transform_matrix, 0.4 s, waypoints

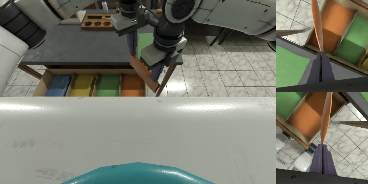R 349 -73 922, 0 -1 -100, 56 -83 1, 2. L 498 26 921, 0 0 -100, -55 83 0, 2. Base. Head 0 66. Camera 129 0 1260, 41 0 -91, 0 -100 0
right matrix: 0.832 0.555 0.001 0.349 0.555 -0.832 -0.007 -0.073 -0.003 0.006 -1.000 0.922; gripper: 0.002
left matrix: -0.833 -0.553 -0.002 0.498 -0.553 0.833 0.000 0.026 0.002 0.001 -1.000 0.921; gripper: 0.002
base: 0.000 0.000 0.000
head: 0.001 1.150

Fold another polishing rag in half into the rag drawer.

right matrix: 0.934 0.358 0.000 0.328 0.358 -0.934 0.001 -0.059 0.000 -0.001 -1.000 0.900
left matrix: -0.934 -0.357 0.004 0.495 -0.357 0.934 -0.001 0.004 -0.004 -0.002 -1.000 0.899
